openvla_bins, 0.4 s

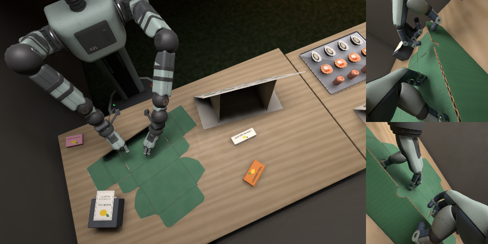R -273 113 933, 10 40 91, 60 71 -38, 23, tips 13 15 90, 14 64 92, 5 37 62, -8 34 55. L -152 112 975, 6 38 92, 55 -79 29, 81, tips 13 7 103, 18 -88 105, 3 -90 105, -11 -90 102. Base. Camera 1732, -6 -36 -93

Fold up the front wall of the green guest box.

113 107 133 124 131 127 68 128 128 128 128 128 128 128 128 128 128 128 128 128 128 128 128 128 128 250 128 128 128 128 128 128 128 128 128 128 128 128 128 128 128
